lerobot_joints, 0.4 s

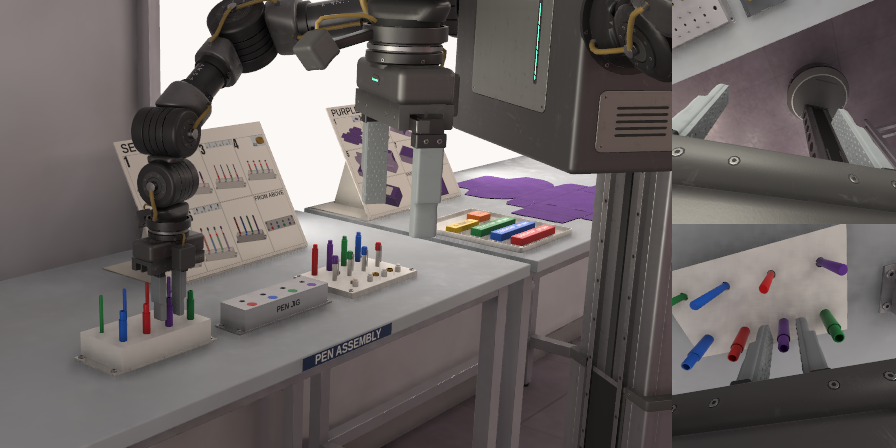R joints 81 35 -121 81 -53 -2 14, 532 -331 929, 0 0 -100, -83 -55 0, 26. L joints -31 134 26 119 -60 25 148, 434 414 1271, 0 0 -100, 0 -100 0, 110. Torso joints 937. Base. Camera 730 1197 1465, -29 -93 -25, -96 29 3
{"right_j1.pos": 81.1, "right_j2.pos": 34.7, "right_j3.pos": -121.3, "right_j4.pos": 81.3, "right_j5.pos": -52.9, "right_j6.pos": -2.4, "right_j7.pos": 14.3, "right_grip.pos": 24, "left_j1.pos": -30.8, "left_j2.pos": 133.8, "left_j3.pos": 25.9, "left_j4.pos": 119.1, "left_j5.pos": -59.8, "left_j6.pos": 25.3, "left_j7.pos": 147.7, "left_grip.pos": 100, "t1.pos": 937.1, "forward.pos": 0.0, "left.pos": 0.0, "turn_left.pos": 0.0}

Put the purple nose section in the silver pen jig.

{"right_j1.pos": 81.1, "right_j2.pos": 34.6, "right_j3.pos": -121.3, "right_j4.pos": 81.3, "right_j5.pos": -53.0, "right_j6.pos": -2.4, "right_j7.pos": 14.3, "right_grip.pos": 0, "left_j1.pos": -30.8, "left_j2.pos": 133.8, "left_j3.pos": 25.9, "left_j4.pos": 119.1, "left_j5.pos": -59.8, "left_j6.pos": 25.3, "left_j7.pos": 147.7, "left_grip.pos": 100, "t1.pos": 937.1, "forward.pos": 0.1, "left.pos": 0.0, "turn_left.pos": 0.0}
